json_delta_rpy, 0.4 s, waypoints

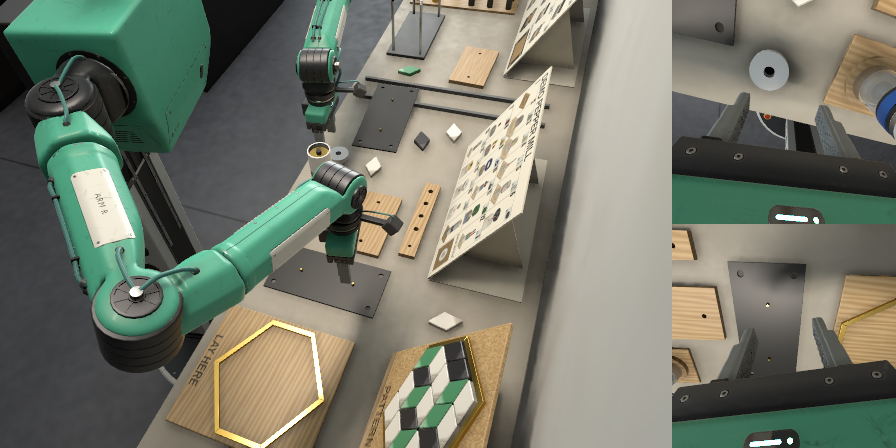R 499 -254 130, 0 0 -100, 0 -100 0, 60. L 377 139 85, 0 0 -100, -10 -99 0, 72. Base. Camera 661 -842 975, -18 62 -77, 98 17 -10

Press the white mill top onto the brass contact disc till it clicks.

{"right": {"position": {"x": 0.5, "y": -0.3, "z": -0.3}, "rotation": {"roll": -0.1, "pitch": -0.3, "yaw": -0.5}}, "left": {"position": {"x": 18.6, "y": 22.9, "z": -37.8}, "rotation": {"roll": -0.2, "pitch": -0.4, "yaw": 4.0}}, "base": {"forward": 0.2, "left": 0.0, "turn_left": 0.1}}
